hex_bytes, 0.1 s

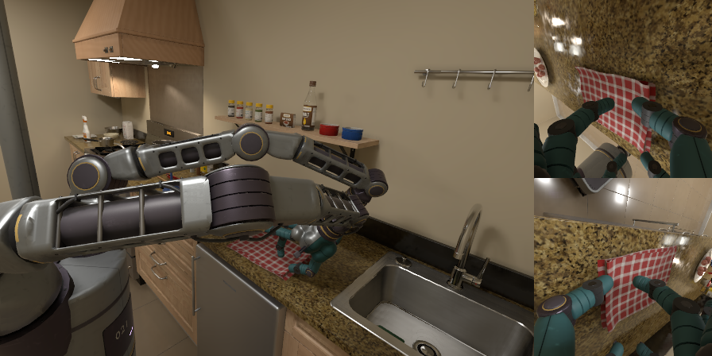R 118 596 888, -42 79 44, -66 -60 46, 35, tips 0 -33 232, 37 164 207, 0 31 235, -37 162 209. L 227 561 1033, -46 80 38, 61 60 -52, 30, tips 0 31 232, 37 -164 207, 0 -28 235, -37 -164 206. Camera 669, 2 31 95, 100 -7 0

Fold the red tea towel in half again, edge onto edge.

7F78227BC800800800D2F8008008008008008008008008008008037F37D97538177A58258ACD93800800800800800800800800800800800800
